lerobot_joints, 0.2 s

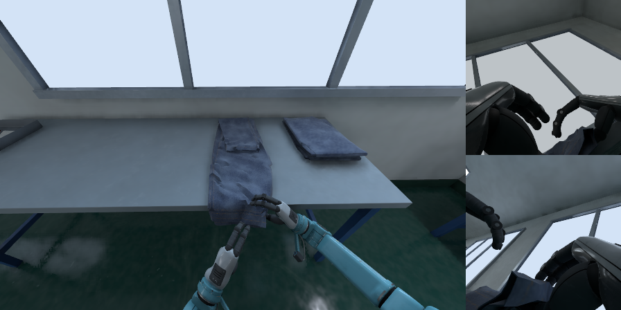R joints 24 29 -37 77 -13 60 49, 477 -77 15, 37 91 -21, 9 19 98, 31, tips 15 24 125, 21 70 125, 4 70 125. L joints -14 0 -29 99 -14 36 3, 388 -32 4, 83 -50 -24, -21 12 -97, 49, tips 15 -16 124, 21 -79 125, 4 -80 126. Torso joints 227. Base. Head 0 40. Camera 187 0 490, 77 0 -64, 0 -100 0
{"right_j1.pos": 23.5, "right_j2.pos": 29.2, "right_j3.pos": -37.0, "right_j4.pos": 76.8, "right_j5.pos": -13.0, "right_j6.pos": 59.7, "right_j7.pos": 49.1, "right_grip.pos": 32, "right_thumb_x.pos": 15.3, "right_thumb_y.pos": 24.4, "right_thumb_z.pos": 124.7, "right_index_x.pos": 20.9, "right_index_y.pos": 70.2, "right_index_z.pos": 125.2, "right_middle_x.pos": 4.4, "right_middle_y.pos": 70.3, "right_middle_z.pos": 124.9, "left_j1.pos": -13.8, "left_j2.pos": 0.1, "left_j3.pos": -29.1, "left_j4.pos": 98.9, "left_j5.pos": -14.2, "left_j6.pos": 36.2, "left_j7.pos": 2.7, "left_grip.pos": 51, "left_thumb_x.pos": 15.3, "left_thumb_y.pos": -15.8, "left_thumb_z.pos": 124.1, "left_index_x.pos": 21.2, "left_index_y.pos": -79.3, "left_index_z.pos": 125.5, "left_middle_x.pos": 3.9, "left_middle_y.pos": -80.2, "left_middle_z.pos": 125.5, "t1.pos": 227.1, "forward.pos": 0.0, "left.pos": 0.0, "turn_left.pos": 0.0, "pan.pos": 0.0, "tilt.pos": 40.0}

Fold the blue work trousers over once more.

{"right_j1.pos": 23.5, "right_j2.pos": 29.2, "right_j3.pos": -37.0, "right_j4.pos": 76.9, "right_j5.pos": -13.0, "right_j6.pos": 59.6, "right_j7.pos": 49.1, "right_grip.pos": 32, "right_thumb_x.pos": 15.4, "right_thumb_y.pos": 24.5, "right_thumb_z.pos": 124.1, "right_index_x.pos": 21.3, "right_index_y.pos": 70.5, "right_index_z.pos": 125.1, "right_middle_x.pos": 4.2, "right_middle_y.pos": 70.6, "right_middle_z.pos": 124.9, "left_j1.pos": -12.4, "left_j2.pos": 2.1, "left_j3.pos": -32.9, "left_j4.pos": 97.4, "left_j5.pos": -4.6, "left_j6.pos": 37.8, "left_j7.pos": -6.4, "left_grip.pos": 54, "left_thumb_x.pos": 14.8, "left_thumb_y.pos": -13.8, "left_thumb_z.pos": 124.1, "left_index_x.pos": 21.2, "left_index_y.pos": -80.3, "left_index_z.pos": 125.4, "left_middle_x.pos": 3.8, "left_middle_y.pos": -80.0, "left_middle_z.pos": 125.5, "t1.pos": 226.8, "forward.pos": -0.1, "left.pos": 0.0, "turn_left.pos": 0.0, "pan.pos": 0.0, "tilt.pos": 40.0}
